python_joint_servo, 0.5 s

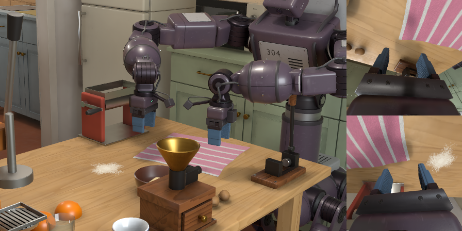R joints 99 56 -80 83 -90 79 -57, 753 -185 113, 1 0 -100, 96 28 1, 62. L joints 99 48 -76 93 85 -84 -7, 688 70 120, 1 1 -100, -96 -27 -1, 66. Torso joints 149. Camera 2010 1027 682, -72 -63 -29, -66 75 3
right.servo_j([1.735, 0.974, -1.391, 1.451, -1.572, 1.378, -0.994])
right.gripper.move(0.062)
left.servo_j([1.734, 0.830, -1.323, 1.628, 1.490, -1.463, -0.114])
left.gripper.move(0.066)
torso.move(0.149)

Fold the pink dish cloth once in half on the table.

right.servo_j([1.726, 0.978, -1.389, 1.445, -1.557, 1.382, -0.971])
right.gripper.move(0.065)
left.servo_j([1.724, 0.818, -1.327, 1.604, 1.481, -1.454, -0.157])
left.gripper.move(0.063)
